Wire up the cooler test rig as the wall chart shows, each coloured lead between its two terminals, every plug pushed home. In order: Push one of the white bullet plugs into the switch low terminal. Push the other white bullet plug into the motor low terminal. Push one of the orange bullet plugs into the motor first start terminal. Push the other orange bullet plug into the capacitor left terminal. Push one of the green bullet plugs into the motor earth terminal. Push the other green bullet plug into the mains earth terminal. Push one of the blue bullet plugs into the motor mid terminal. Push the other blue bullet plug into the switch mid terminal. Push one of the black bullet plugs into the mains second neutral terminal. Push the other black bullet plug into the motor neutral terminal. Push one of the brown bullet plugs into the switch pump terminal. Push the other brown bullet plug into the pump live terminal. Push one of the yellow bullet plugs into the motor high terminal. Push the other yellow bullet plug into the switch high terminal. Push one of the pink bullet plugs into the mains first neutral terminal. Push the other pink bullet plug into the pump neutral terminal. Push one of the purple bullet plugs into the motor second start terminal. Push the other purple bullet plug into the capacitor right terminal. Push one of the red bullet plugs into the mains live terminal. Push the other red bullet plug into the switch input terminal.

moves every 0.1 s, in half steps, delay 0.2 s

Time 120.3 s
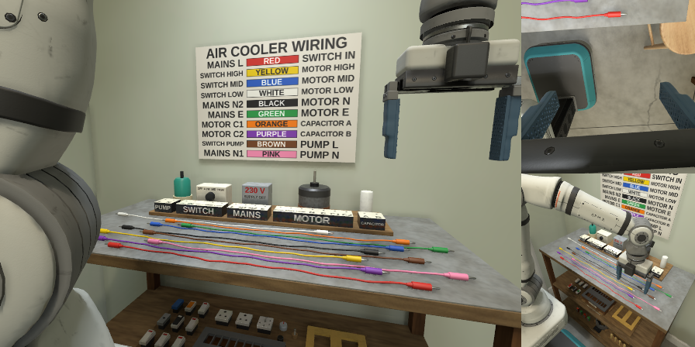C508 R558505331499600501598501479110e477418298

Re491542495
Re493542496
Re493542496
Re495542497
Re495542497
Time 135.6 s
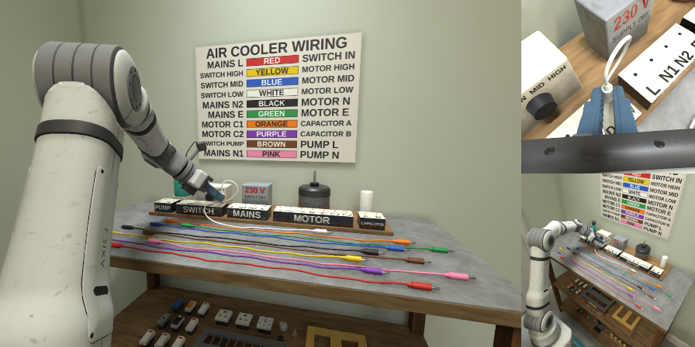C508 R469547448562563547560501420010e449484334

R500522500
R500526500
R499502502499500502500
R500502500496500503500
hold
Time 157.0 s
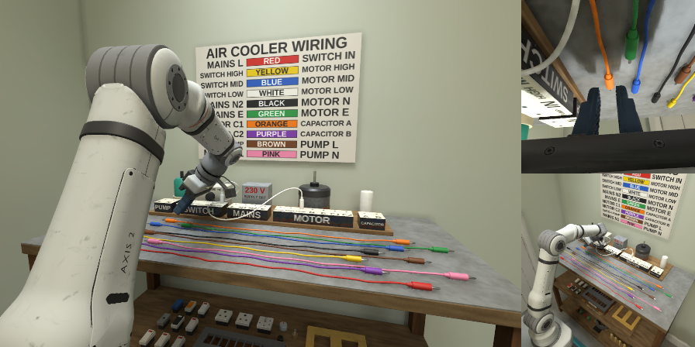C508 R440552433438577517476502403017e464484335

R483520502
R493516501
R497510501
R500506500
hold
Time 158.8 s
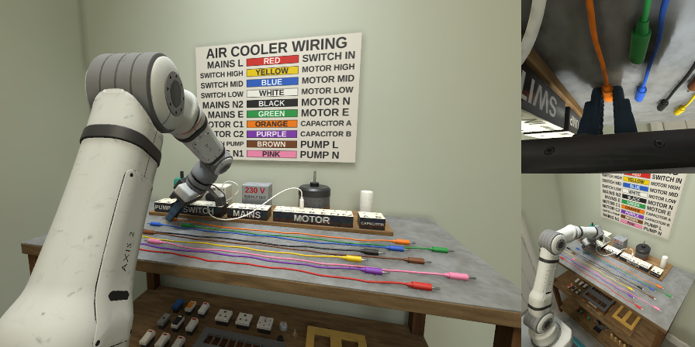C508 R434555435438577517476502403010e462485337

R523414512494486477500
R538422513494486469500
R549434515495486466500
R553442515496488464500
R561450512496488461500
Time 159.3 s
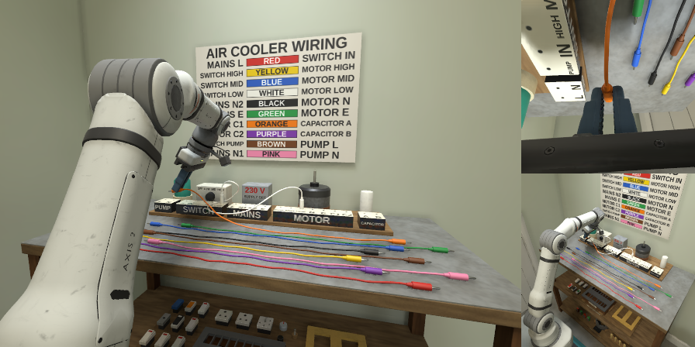C508 R440535437452587508486502401010e461486339

R569454512496488461500
R575458508497488462500
R583464506497488462500
R588470504500488462500
R593478504500488462500
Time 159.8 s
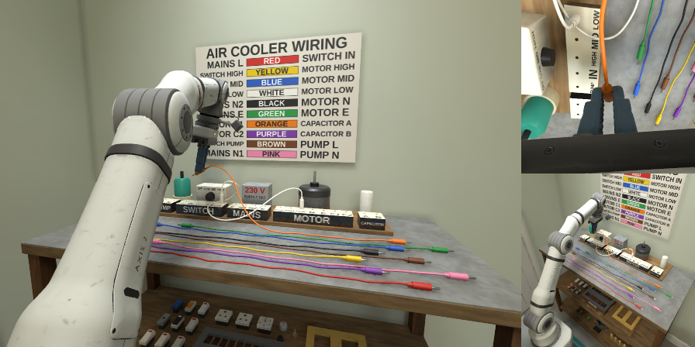C508 R457522440483598502497502400010e461493350

R594484502500488462500
R595492505500488462500
R595498505503490461500
R594498502503492461500
R594498498504492459500
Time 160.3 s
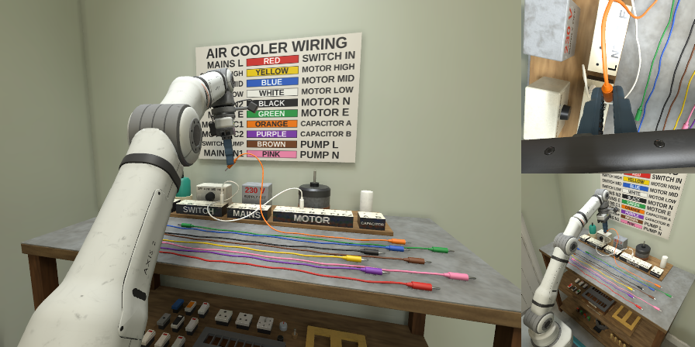C508 R480518441516599502507501400010e463498356

R595502496504494459500
R595502492504496459500
R595502487505498460500
R598502482505500460500
R602500475505498462500
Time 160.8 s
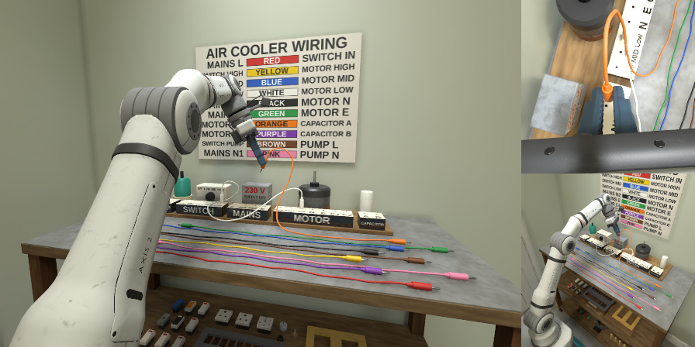C508 R504518440549587506512500401010e465493349

R607502473504496463500
R613502471503492468500
R613502471503486477500
R610502472503476486500
R595502475502468492500
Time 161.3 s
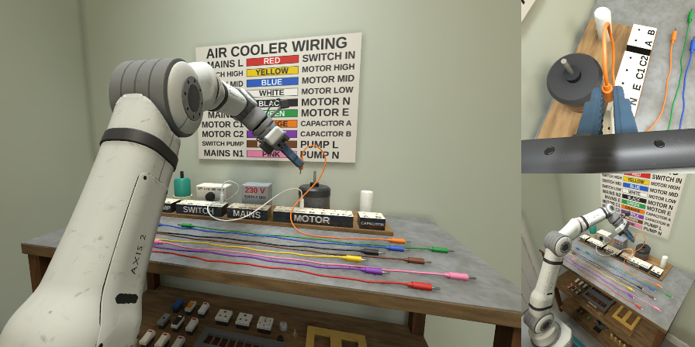C508 R531519434573568511515500401010e468487339

R577502478502462496500
R552502487500460500500
R530502491500460500500
R512506495500460500500
R502514496500460500500
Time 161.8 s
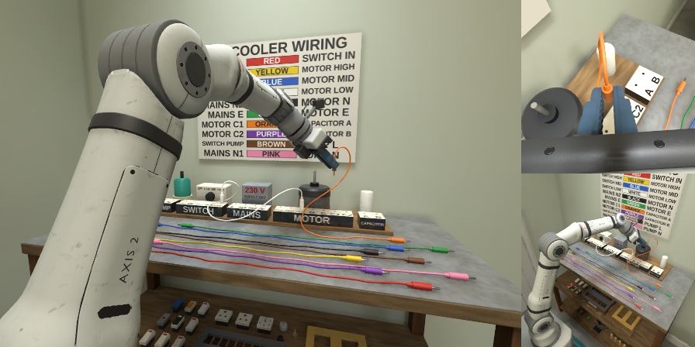C508 R551519429569564533544500410010e473482326

R500536500500460500500
R500562500500464500500
R501578498502474501500
R498580499502486501500
R497572501
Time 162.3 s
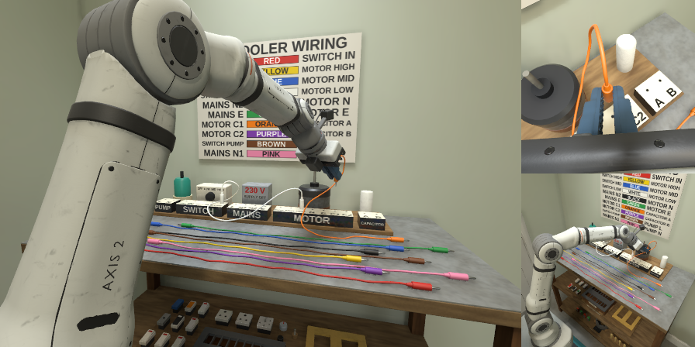C508 R552528428554564554571500429010e474479318

R500554500
R501528498
R501510498
hold
hold
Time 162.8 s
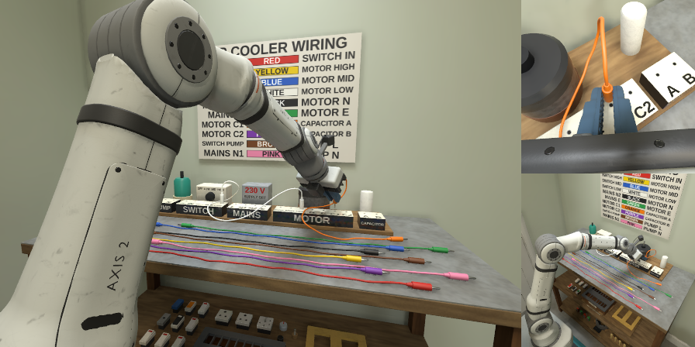C508 R552542428552564557573501432010e475479319

hold
hold
hold
hold
R498502499
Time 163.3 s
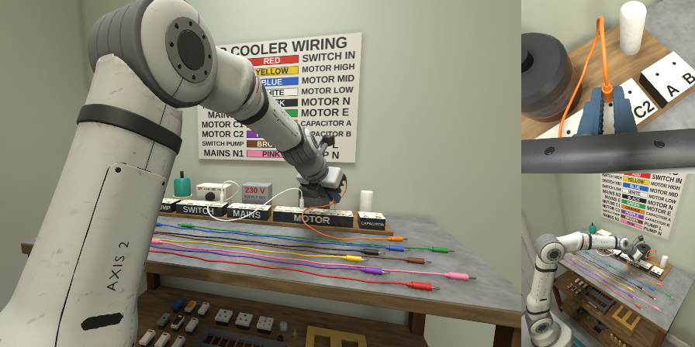C508 R552542428552564557573501432010e475479319

R499508497
R499510497
R498512499
R498512499
R500512500
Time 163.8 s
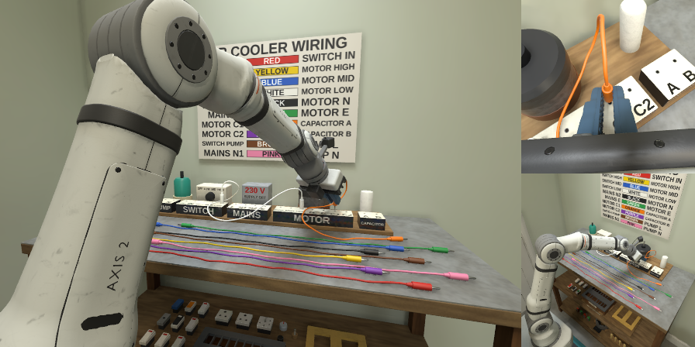C508 R552543427552564557573500432010e475479319

R501512498
R498516499
R498516499
R500516500
R500518500
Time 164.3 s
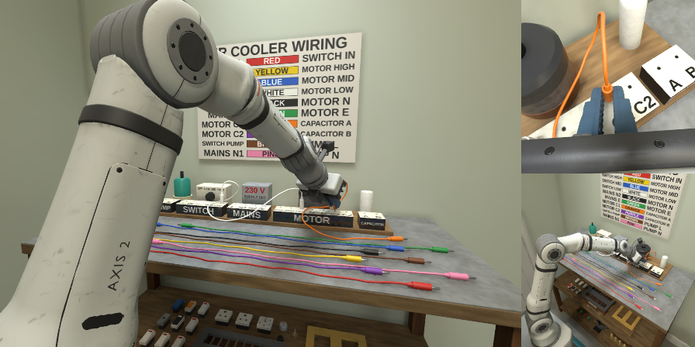C508 R552546427552563557573500432010e475480320

R498522499
R498524499
R498526499
R498526499
R500530500
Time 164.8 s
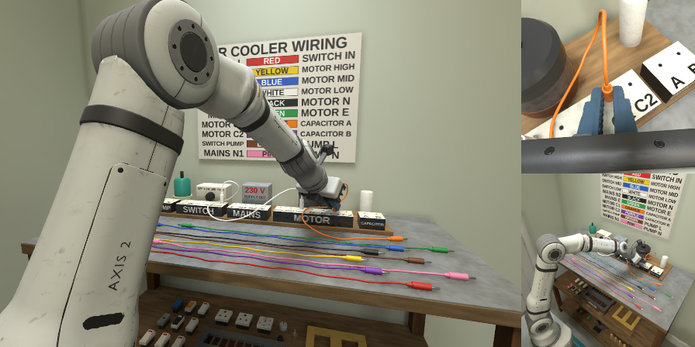C508 R552548427553562558574501432010e476480320

R502502501497500501500
R500502500496500503500
hold
R500502500
hold
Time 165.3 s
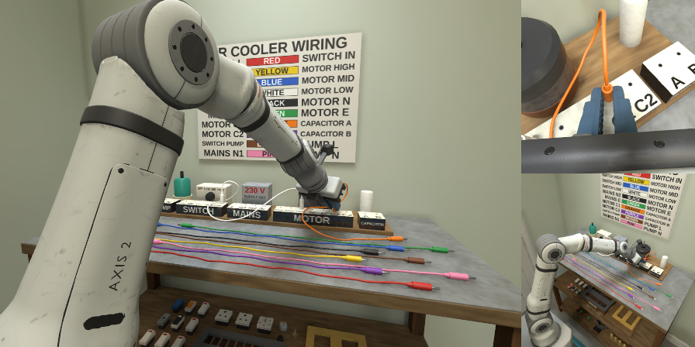C508 R552548427553563558574500432010e476480320

hold
R500500500496500503500
R500498500
hold
R498498499
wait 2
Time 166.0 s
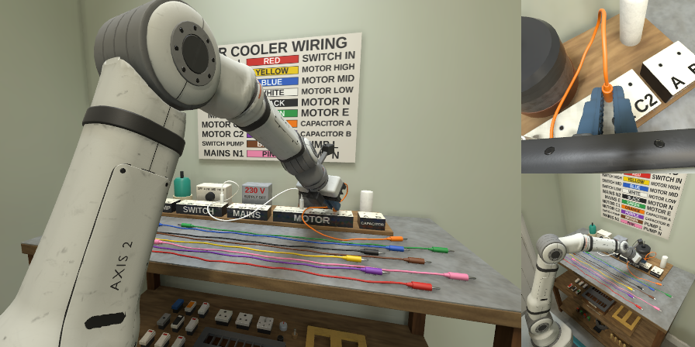C508 R552547427552564556574500432010e476480320

R498498499500500500515
R498498499500500500507
hold
hold
R496492495
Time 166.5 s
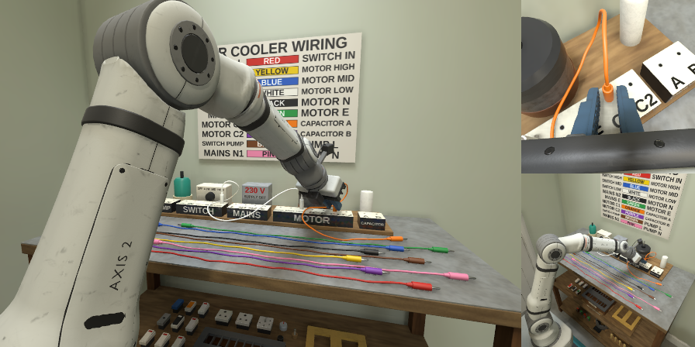C508 R552547427552564556574500432018e476480320

R486478484
R476464473496496498500
R470456471490490497500
R471458473483484493500
R477462479478478491500
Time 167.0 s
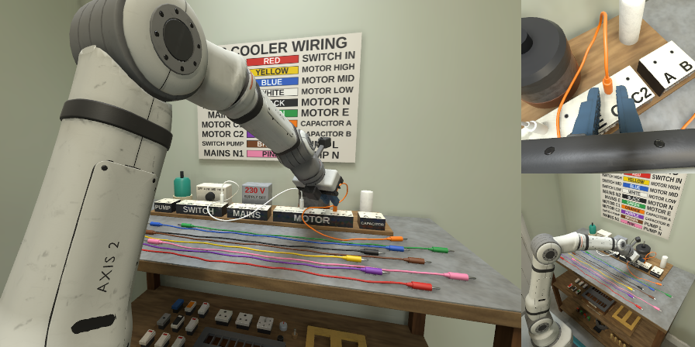C508 R549542424551565556575498434017e473478316

R482468483476476490500
R485474485473474490500
R487474486473474490500
R489474487474474489500
R490474488474474489500
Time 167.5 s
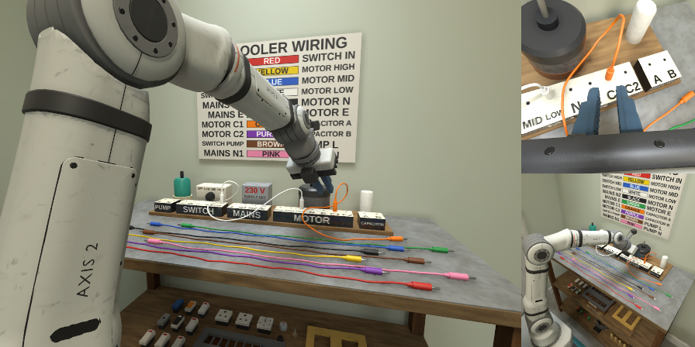C508 R543533418546572552586480452017e469476310

R490474488474474489500
R495472488473474490500
R499472486473474490500
R507478483473474488500
R514482482473474488500
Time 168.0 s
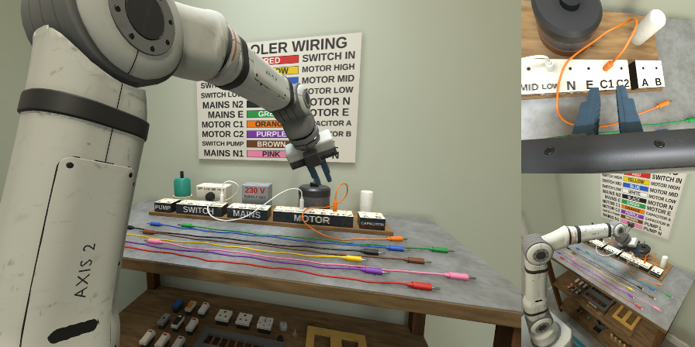C508 R542526415542579545591463480017e469476310

R519486481474474489500
R525490482474474489500
R527496483474474489500
R528502485473474490500
R530504486474476489500
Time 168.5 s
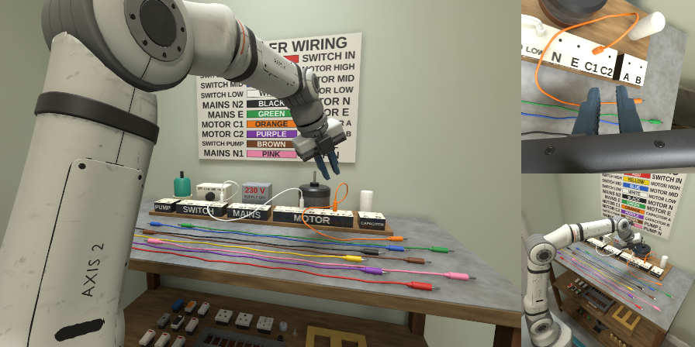C508 R546522410541584536587453511017e471477312

R530504486474476489500
R530506486474474489500
R532506487474474489500
R530508486473474488500
R529510488473474488500
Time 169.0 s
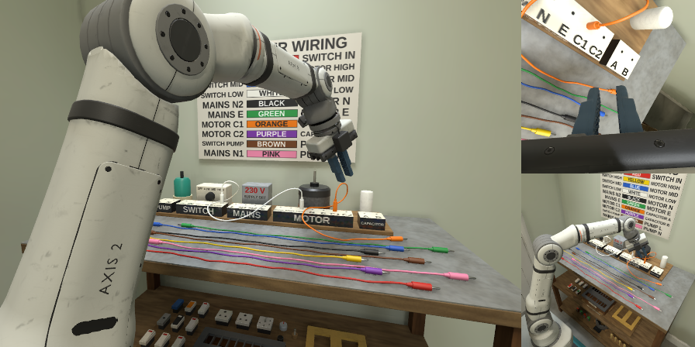C508 R554523407542587525576451542017e475478316

R529512488474474489500
R528514490474474489500
R526516489474474489500
R524518490474474489500
R524520490474476489500
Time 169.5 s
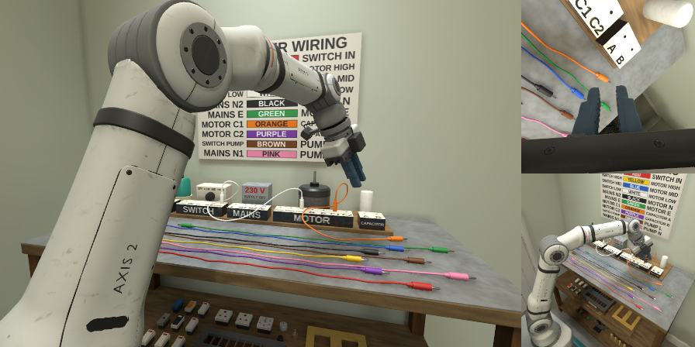C508 R562526404546587515558457569017e479480320

R524522493474474489500
R522522493474474489500
R520524492474474489500
R516526495473474488500
R516526495473474488500
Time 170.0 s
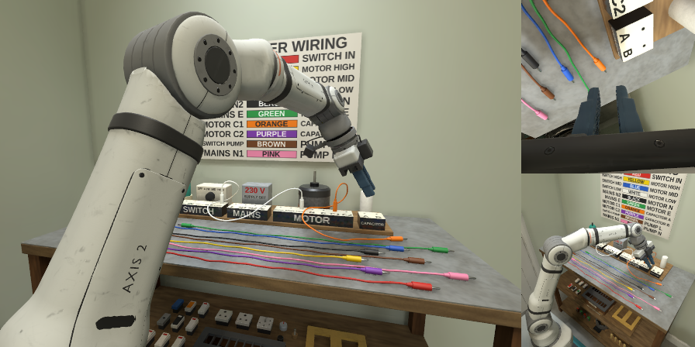C508 R568531402552585506536471589017e481482323

R515526497474474489500
R514528496474474489500
R511534497476476490500
R510540498476478490500
R512548499481482492500
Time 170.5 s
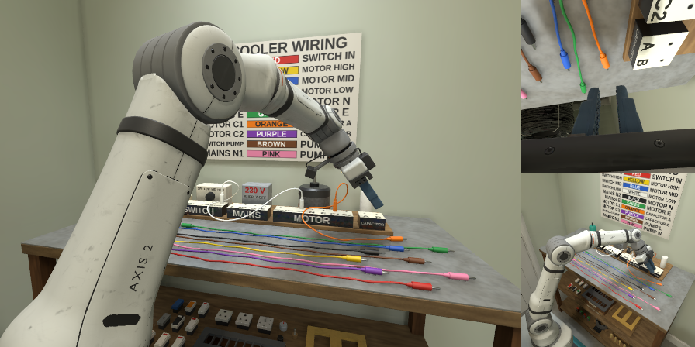C508 R572538401560580500512491599017e482483325

R512552499
R510542498496496498500
hold
R500504500
hold
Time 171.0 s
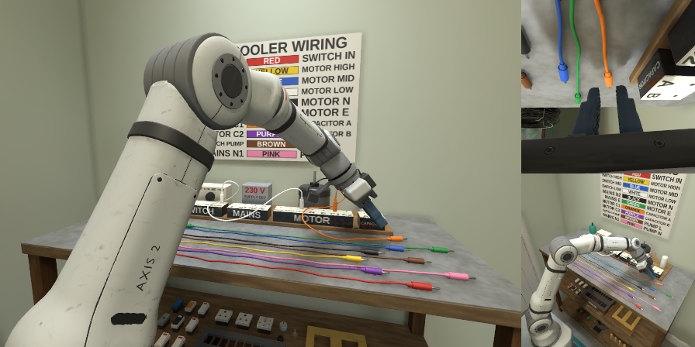C508 R574550401564577498501502600017e484485328

hold
R519512499
R537522499
R543532500
R536528501
R526524498
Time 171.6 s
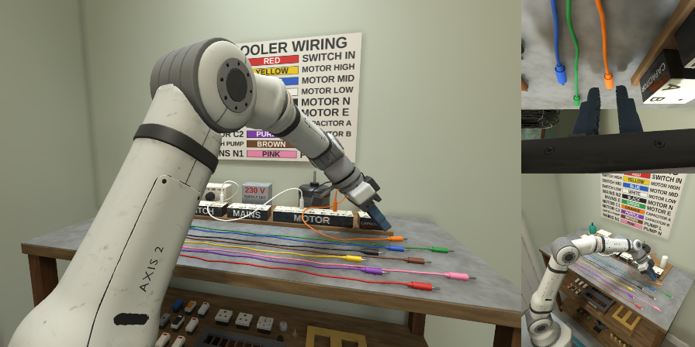C508 R578552401564577498501502600017e486486329

R516520499
R504516500
R503512499
hold
R500502500500500500483
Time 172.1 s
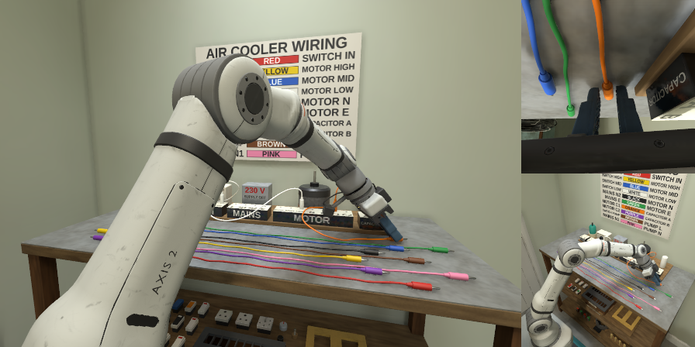C508 R584558401564577498501502600017e490489332

hold
hold
hold
hold
hold
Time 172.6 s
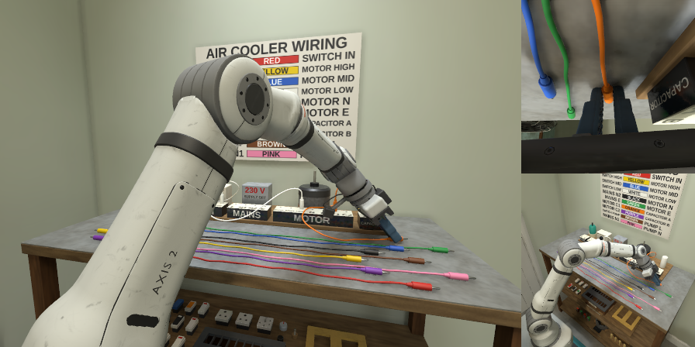C508 R584559401564577498501502600010e490489332

R502476501502500501500
R502448501504500500500
R502420501513500500500
R503412504522500501500
R502414505531500501500
R499424511537500499500
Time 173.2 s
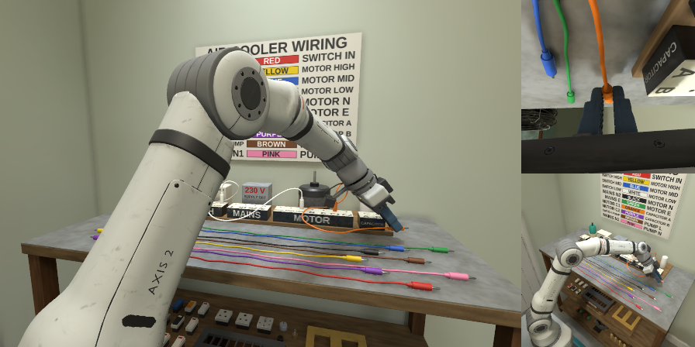C508 R584550401564577501501498600010e489487329

R497432514539500498500
R499436515539500498500
R499438515538500500500
R497442519538500500500
R495450518538500500500
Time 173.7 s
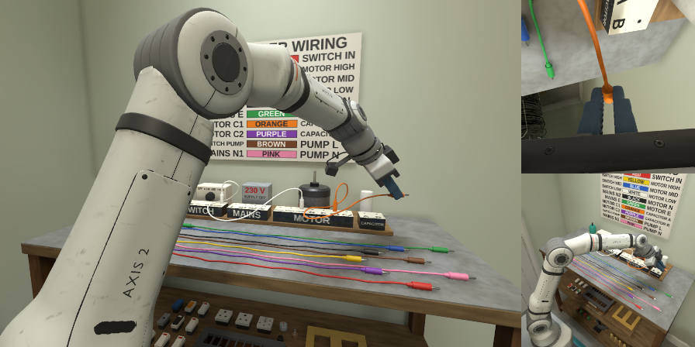C508 R584531404564573524501467594010e484482320

R493462517538500500500
R491474518538500500500
R490482519539500503500
R491490518536500508500
R492498516535502514500
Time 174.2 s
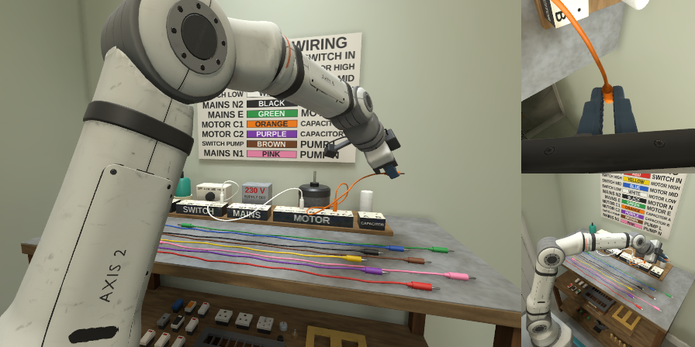C508 R583520408564560547502437578010e480479314

R492500514533502520500
R492498514531504523500
R492498511527504526500
R492500511523504528500
R493500510522504532500
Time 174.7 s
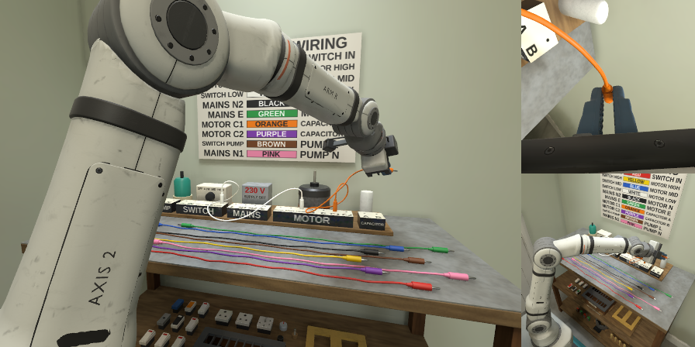C508 R580518412558551563513417555010e479478311

R492500511518504534500
R492500511513504534500
R491498509510504537500
R491498509507504538500
R491498509504502539500
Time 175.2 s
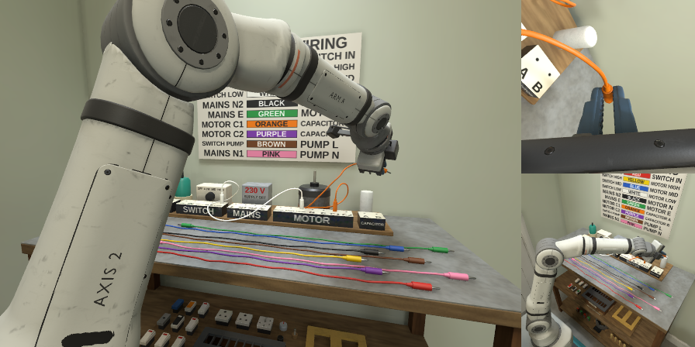C508 R578519415546554570539417539010e482479312

R491502509502500539500
R491502509500500538500
R491498509500500538500
R493498510500498538500
R493500510500498538500
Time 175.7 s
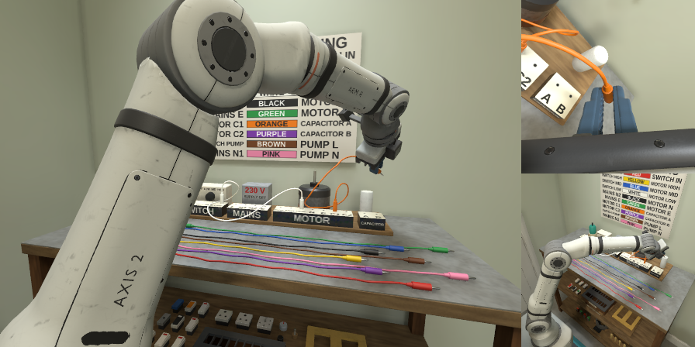C508 R576519417527564572566434535010e488482316

R493500510500496538500
R494500508500496538500
R496500507500496538500
R495500509500496538500
R495500509500494538500
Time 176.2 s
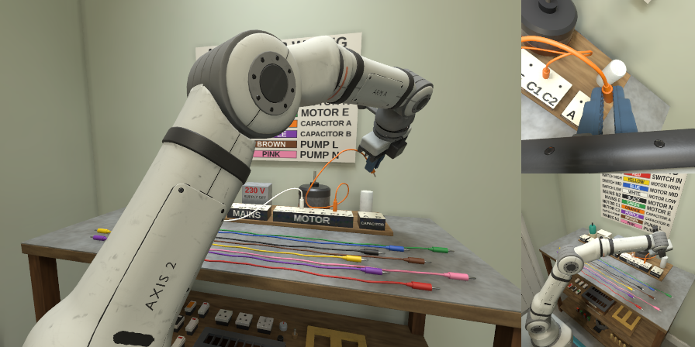C508 R574519419502570571584460537010e498488322

R498502508500494538500
R496510507500494538500
R496538507499492531500
R498568504499490522500
R499582502500492513500
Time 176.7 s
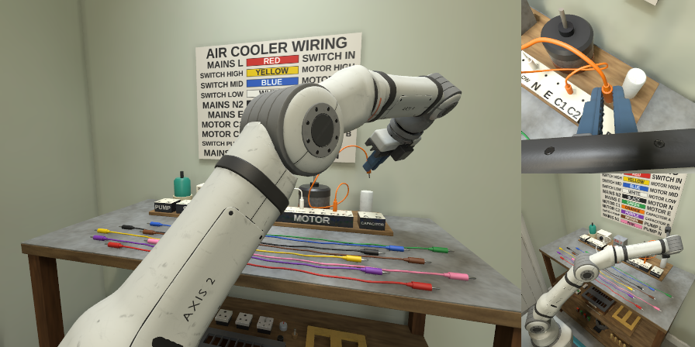C508 R573520421476567570591490541010e511498328

R500580500
R500566500
R498550499
R498528499
R500510500
